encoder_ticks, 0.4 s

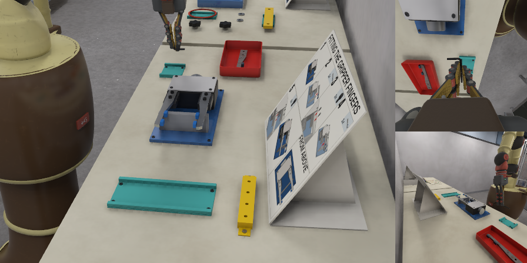R joints -31 20 -2 136 37 23 69, 371 279 129, -3 26 -97, -95 -30 -5, 5. Torso joints 254. Base. Camera 984 -1097 691, -32 80 -50, 93 36 -1
1700,2278,2028,3599,2472,2312,2831,5,254,0,0,2048

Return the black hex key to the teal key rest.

1634,2316,2097,3581,2695,2264,2707,0,254,0,0,2048
